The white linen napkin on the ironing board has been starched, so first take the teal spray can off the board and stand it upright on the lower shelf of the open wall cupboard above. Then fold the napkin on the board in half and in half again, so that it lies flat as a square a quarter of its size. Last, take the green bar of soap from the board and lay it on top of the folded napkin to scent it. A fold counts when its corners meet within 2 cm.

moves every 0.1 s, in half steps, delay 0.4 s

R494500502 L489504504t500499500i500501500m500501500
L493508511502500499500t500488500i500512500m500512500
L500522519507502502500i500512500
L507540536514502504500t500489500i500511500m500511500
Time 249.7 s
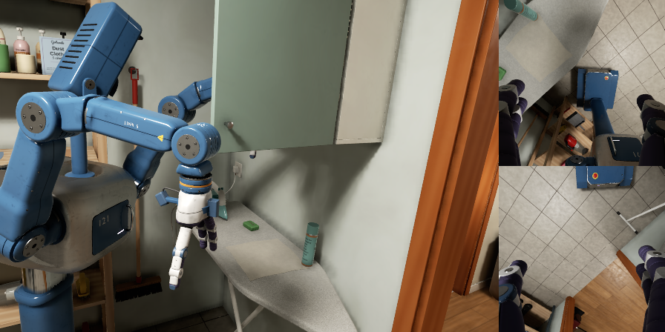C515 R478591399500600500529500596126t500425646i512574647m488574647e395526425 L512555507499600500471500404126t500575645i512426647m488426647e437530530

L514558552523504505500t500493499i500511499m500511499
L520570563528508508500t500494500i500511500m500511500
L522576569533512511500t500494500i500511500m500511500
L521574567533514513500t500494500i500505500m500505500
L520570563533514513500t500493500i500505500m500505500
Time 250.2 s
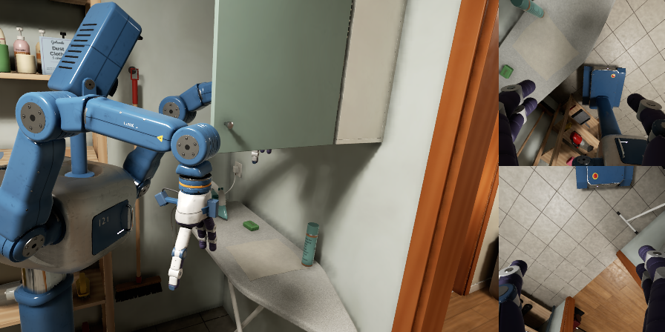C515 R478590399500600500529500596126t500425646i512574647m488574647e396526425 L515562514497599510469509405104t500561646i512441647m488441647e439531531

L518564557533516511500t500492500i500504500m500504500
L517560555533520511500t500499500i500504500m500504500
L516556552531520511500t500487500i500514499m500514499
L517552547529520512500t500498500i500501500m500501500
L520550544529522514500i500499500m500499500
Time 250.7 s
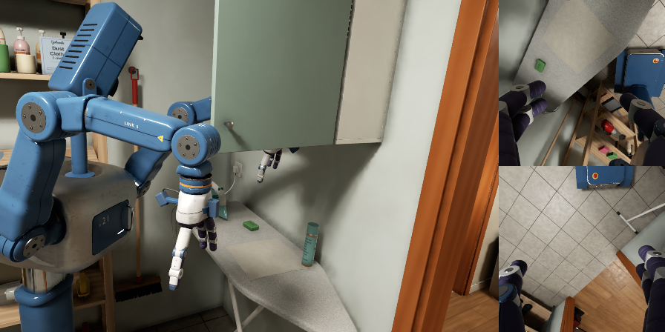C515 R478590400500600500529500596126t500425646i512574647m488574647e396526425 L522581531489591539455531416083t500552646i512452647m488452647e446536531

L523548539529522514500t500502499
L523546533528522514500i500497500m500497500
L522544529526524515500
L523542526526526515500
L526540521526526515500
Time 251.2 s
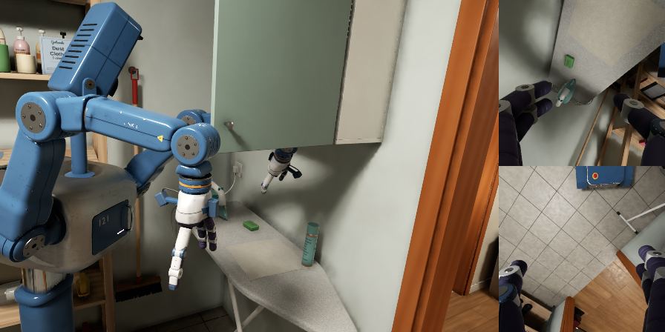C515 R478590400500600500529500596126t500425646i512574647m488574647e396526425 L529595543489576564436544437075t500547646i512455647m488455647e453542529

L526540517525524513500
L527542512526524515500
L528542508524526516500
L529546506524526518500
L528546502524526518500
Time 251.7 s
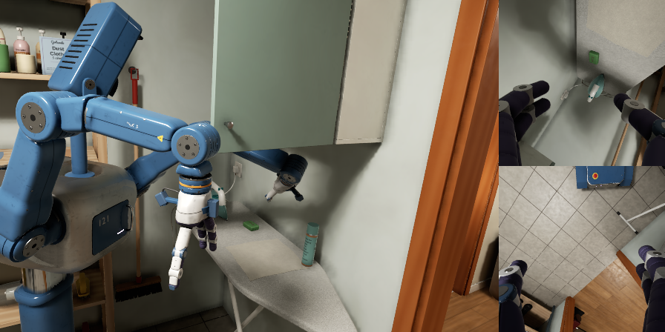C515 R478590400500600500529500596126t500425646i512574647m488574647e396526425 L538606550495557582418545464076t500547645i512454647m488454647e460552525

L526548496522526518500
L527548492522528516500
L526550488522528516500
L524554484522528518500
L525556480521528519500
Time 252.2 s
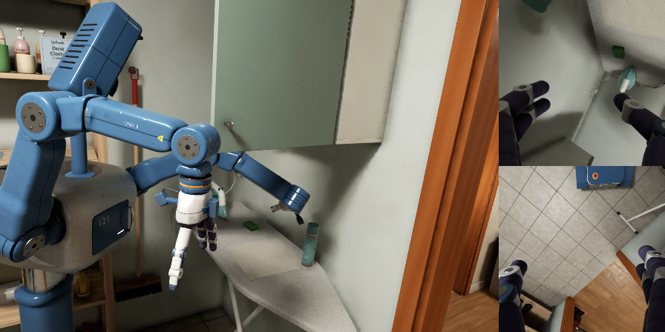C515 R478590400500600500529500596126t500425646i512574647m488574647e396526425 L547618550507538592407535493076t500547645i512454647m488454647e467564520

L521560474521528519500
L518564471521528519500
L513566469521528519500
L509566468519526519500
L504558472516522516500
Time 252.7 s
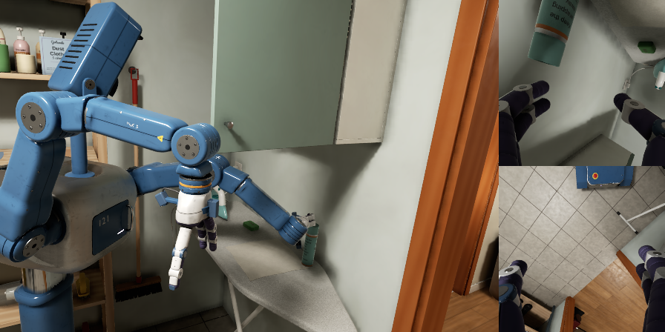C515 R478590400500600500529500596126t500425646i512574647m488574647e396526425 L557632545526522594404519522076t500547645i512454647m488454647e471578515

L497540482510514512500
L489526493507510508500
L485520498504506507500
hold
L481510506502502506500
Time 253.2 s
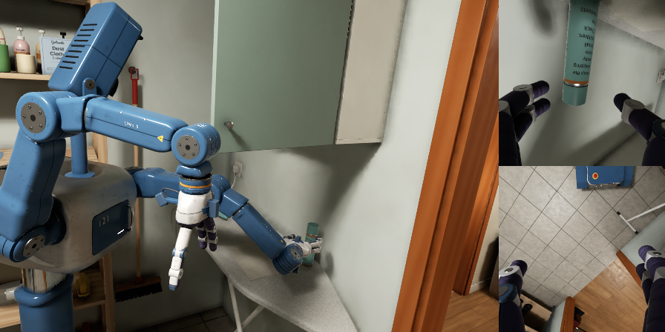C515 R478590399500600500529500596126t500425646i512574647m488574647e396526425 L563646536542513590409502542076t500547645i512454647m488454647e472593510

hold
hold
hold
hold
hold
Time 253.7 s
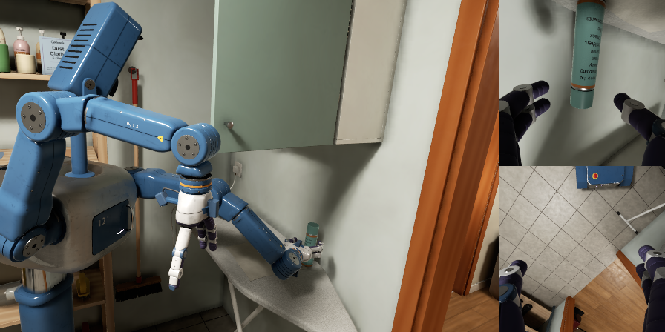C515 R478590400500600500529500596126t500425646i512574647m488574647e396526425 L564647534544513589410501544076t500547645i512454647m488454647e472594510

L478510509
hold
L478510509
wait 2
L486516521t500494500i500505500m500505500
L492522536
L497528549i500505500m500505500
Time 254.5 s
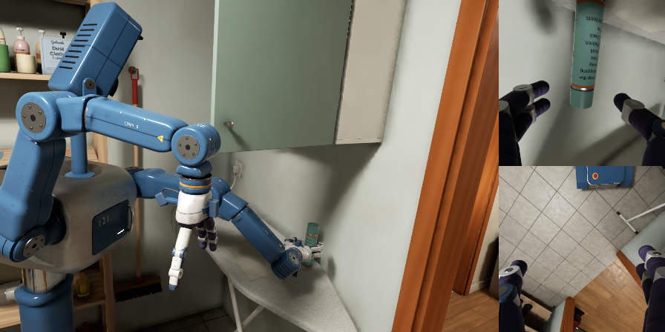C515 R478590400500600500529500596126t500425646i512574647m488574647e396526425 L564647535544513589410501544076t500547645i512454647m488454647e471593510

L499532557502500508500t500495500i500505500m500505500
L500530559t500495500i500505500m500505500
L493528552t500499500i500501500m500501500
L486522536t500495500i500504500m500504500
L480518523502500506500t500500501i500501500m500501500
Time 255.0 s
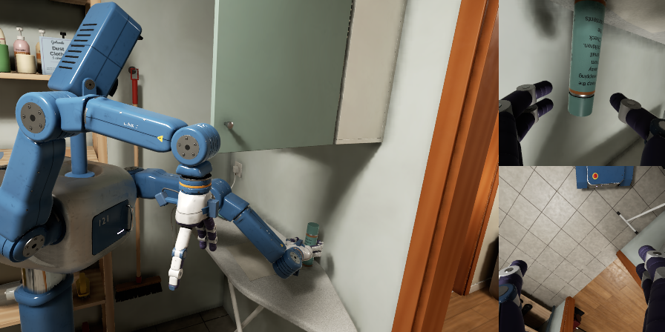C515 R478590399500600500529500596126t500425646i512574647m488574647e396526425 L567650541544513589410500544066t500541645i512459647m488459647e474597515

L477514514t500494500i500505500m500505500
Lt500501500i500501500m500501500
hold
Lt500495500i500505500m500505500
Lt500495500
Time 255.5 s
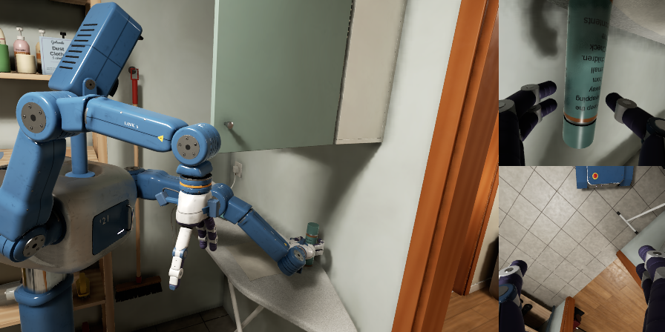C515 R478590400500600500529500596126t500425646i512574647m488574647e396526425 L571653550543513589410500544057t500537645i512463647m488463647e475602519

Li500505500m500505500
Lt500495500i500505500m500505500
Lt500495500i500505500m500505500
Lt500495500i500505500m500505500
Lt500495500i500505500m500505500
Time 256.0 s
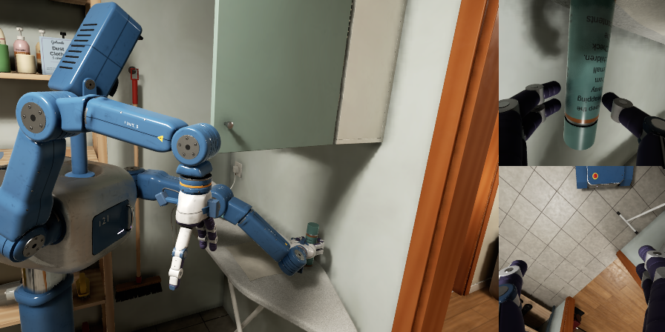C515 R478590400500600500529500596126t500425646i512574647m488574647e396526425 L571653550543513589410501544046t500532645i512469647m488469647e475602519

Lt500501500i500505500m500501500
Lt500501500i500502500
Lt500493499i500504499m500505499
Lt500486496i500507497m500509497
Lt500482494i500511496m500513496
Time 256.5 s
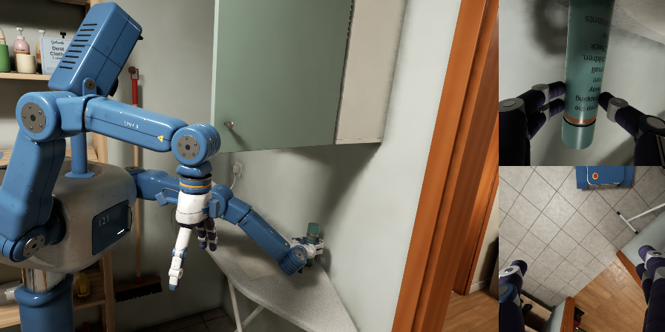C515 R478590400500600500529500596126t500425646i512574647m488574647e396526425 L571653549543513589410501544037t500528646i512474647m488473647e475602519

hold
Lt500484495i500512497m500513497
hold
hold
L471494507
L470468505502502506500
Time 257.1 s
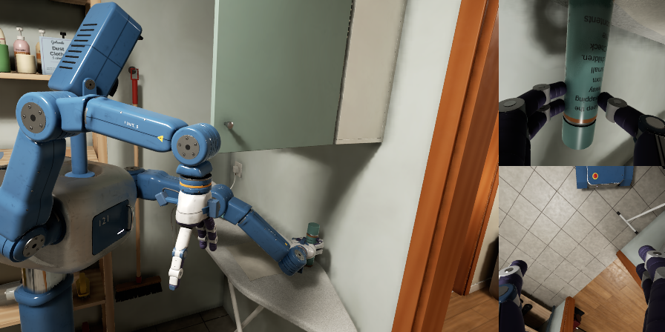C515 R478590400500600500529500596126t500425646i512574647m488574647e396526425 L571653549544513589410501544034t500526645i512475646m488474646e475602519

L466434498501502504500
L458412488499502504500
L450402480499504503500
L438406477501506502500
L436410478503510501500
L441402479503512501500
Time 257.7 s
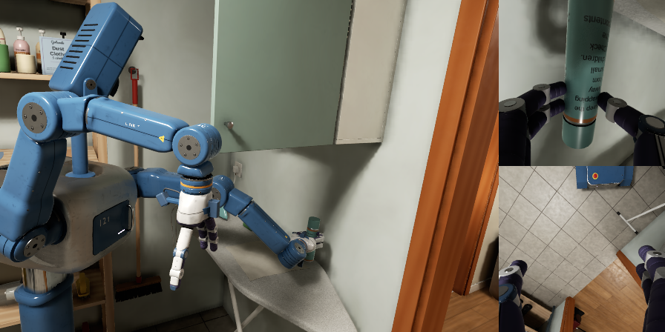C515 R479590400499600500529500596126t500425646i512574647m488574647e396526425 L570641548545513588411502545034t500526645i512475646m488474647e473584518

L447396483502516499500
L448394487502520499500
L450394488501518497500
L451392490499512498500
L455394489500506500500
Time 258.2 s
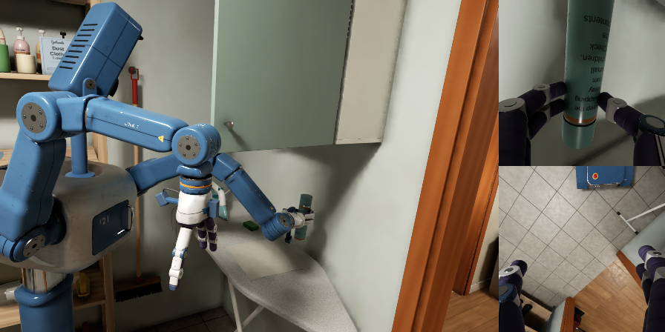C515 R478590400499600500529500596126t500425646i512574647m488574647e396526425 L556616542553513584415500553034t500526645i512475646m488474647e458553515

L458392488
L460392487500496500500
L462392487500490500500
L462390487498486501500
L465390488498486501500
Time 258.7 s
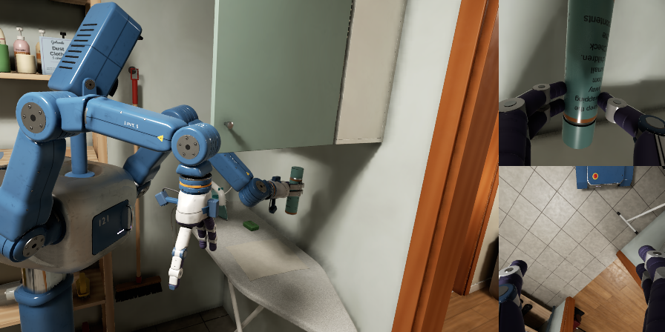C515 R478590400499600500529500596126t500425646i512574647m488574647e396526425 L544588539563512577423501563034t500526645i512475646m488474647e435534515

L470388491500488500500
L475388493500490500500
L480386496500494500500
L485386498
L490390503
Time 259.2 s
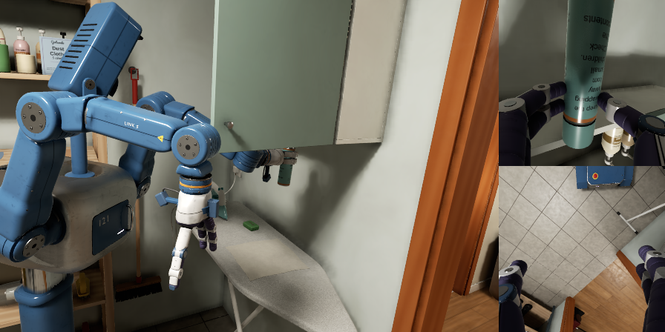C515 R478590399499600500529500596126t500425646i512574647m488574647e396526425 L535560536555513582417501556034t500526645i512475646m488474647e423528514

L495396506
L498420507500502500500
L500446506502504499500
L497472505
L494488502
